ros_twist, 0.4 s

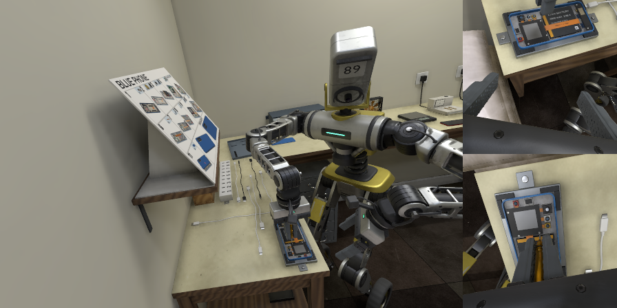R 481 62 61, 0 0 -100, 85 -53 0, 9. L 406 189 67, 25 -56 -79, -92 -40 0, 107. Base. Camera 899 425 612, -51 -75 -41, -77 62 -17

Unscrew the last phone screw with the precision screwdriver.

right_twist: {linear: {x: 0.000, y: 0.000, z: -0.001}, angular: {x: 0.00, y: 0.00, z: -1.54}}
right_gripper: {position: 0.000}
left_twist: {linear: {x: 0.000, y: 0.000, z: -0.001}, angular: {x: 0.00, y: 0.00, z: 0.00}}
left_gripper: {position: 0.107}
cmd_vel: {linear: {x: 0.000, y: 0.000}, angular: {z: 0.000}}
